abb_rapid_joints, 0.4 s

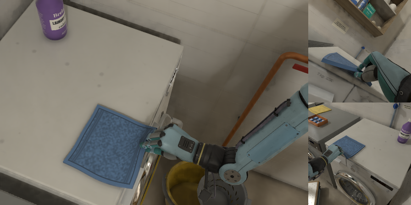R joints 39 61 30 135 -59 -67 -23, 714 52 886, 53 53 -67, 48 47 75, 0, tips 15 36 126, 16 53 126, 6 45 63, -10 42 56, -22 42 51. Torso joints 641. Camera 391 271 1754, 43 -29 -85, -41 -90 10
MoveAbsJ [39.1,60.9,30.4,135.2,-59.3,-67.0,-22.9], vmax, fine, tool0;
g_MoveTo 0.0;
Set_thumb [15.4,36.2,125.6];
Set_index [16.5,53.0,126.1];
Set_middle [6.4,44.8,62.8];
Set_ring [-10.2,41.8,56.3];
Set_little [-21.8,41.6,51.1];
Set_torso [640.8];

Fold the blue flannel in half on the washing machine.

MoveAbsJ [32.3,43.0,33.4,134.9,-45.8,-43.2,-11.4], vmax, fine, tool0;
g_MoveTo 0.1;
Set_thumb [16.0,53.3,119.8];
Set_index [19.1,37.7,120.4];
Set_middle [6.4,44.7,63.0];
Set_ring [-10.3,42.8,55.9];
Set_little [-21.1,40.8,51.7];
